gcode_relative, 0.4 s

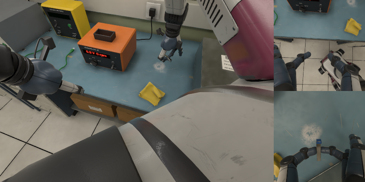R 521 -414 60, 3 -9 -100, 21 -97 9, 5, tips 0 -14 128, 23 83 143, 0 9 130, -23 80 145. L 427 46 192, 29 -32 -90, -72 -69 1, 45, tips 0 32 145, 23 -103 129, 0 -31 147, -23 -100 131. Camera 125 -33 505, 52 -26 -82, -45 -89 0

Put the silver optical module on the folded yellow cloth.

T1 G91 G1 X-47.9 Y64.4 Z-0.3 A-1.0 B0.1 C5.2 S0.0
T2 G91 G1 X0.0 Y0.0 Z0.0 A0.0 B0.0 C0.0 S45.2
